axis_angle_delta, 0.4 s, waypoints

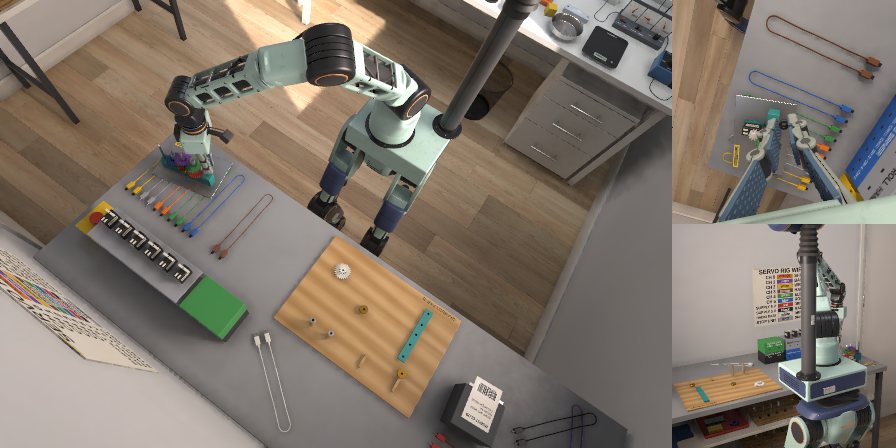R 422 -360 167, 0 0 -100, 80 60 0, 13. Base. Camera 781 187 1173, -39 -14 -91, -56 82 11

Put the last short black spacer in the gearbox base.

position: 0.2 -8.9 -0.4; rotation: -0.78 -0.61 -0.15 0.6; gripper: 0.9
base: 0.0 0.0 0.0
